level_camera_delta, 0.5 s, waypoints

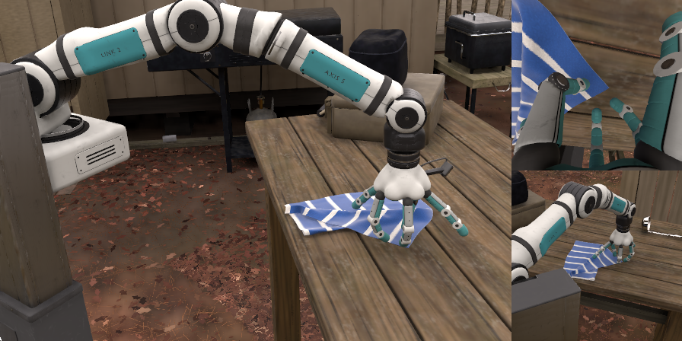R 250 598 997, 0 100 0, -58 0 -82, 46, tips 0 -31 146, 112 -37 129, 19 25 147, -18 25 146, -113 -37 129. Camera 627, -2 41 91, 100 6 0

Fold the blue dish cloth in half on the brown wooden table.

R500512502500500500501t500500500i500500500m500500500r500500500l500500500
